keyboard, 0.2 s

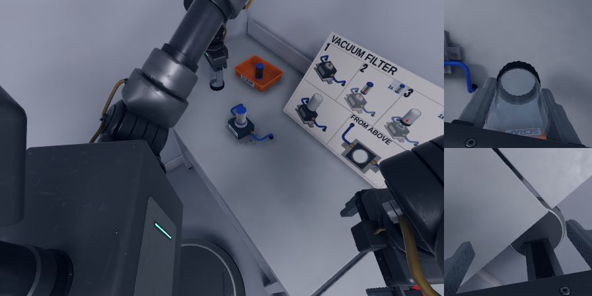R 204 415 69, 0 100 0, 4 0 -100, 110. L -54 556 684, 0 100 0, -37 0 93, 51. Base. Camera 1524, -5 83 55, 100 6 0

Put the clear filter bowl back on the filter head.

L> d1 r32 s4 x7
